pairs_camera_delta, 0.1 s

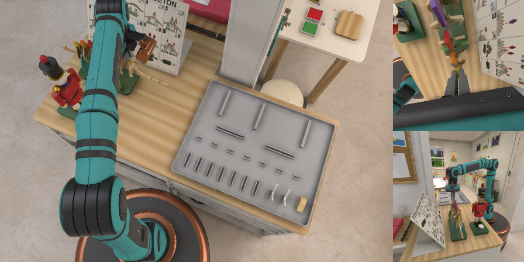R -242 -262 1087, -1 34 94, 38 -87 32, 5. Base. Camera 1146, 1 -34 -94

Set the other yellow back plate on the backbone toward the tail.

position x=+0 y=+2 z=+4 grip=-5
